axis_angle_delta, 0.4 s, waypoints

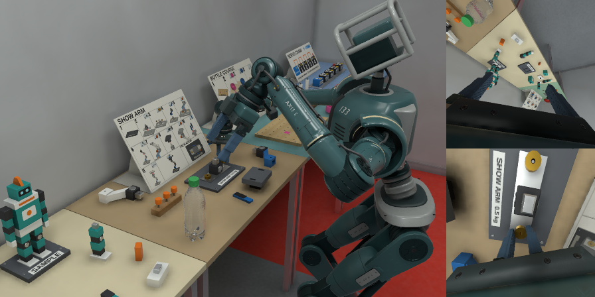R 544 -199 51, 1 2 -100, 100 5 1, 23. L 441 443 405, 52 24 -82, -42 91 0, 110. Base. Camera 245 1434 861, 16 -89 -42, -98 -18 0

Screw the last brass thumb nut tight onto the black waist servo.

right position: -0.1 0.0 -1.2; rotation: 0.00 0.01 -1.00 1.4; gripper: 0.0
left position: 0.0 0.0 0.0
base: 0.0 0.0 0.0
